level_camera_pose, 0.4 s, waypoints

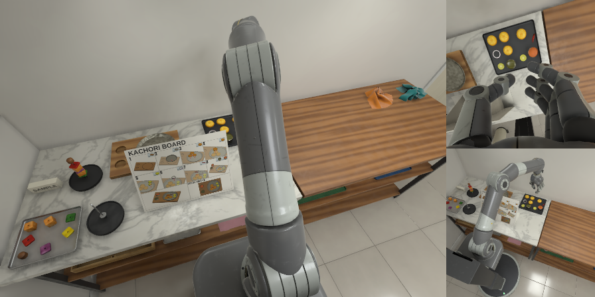R 81 564 807, 1 98 20, 100 0 -3, 21, tips 0 -23 176, 30 21 178, 0 21 178, -30 21 178. Base. Camera 904, 0 77 64, 100 0 0
R520641452501598520600500497021t500500500i500500500m500500500r500500500 B500500500

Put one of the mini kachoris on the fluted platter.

Rt500499500i500501500r500501501 B524500499
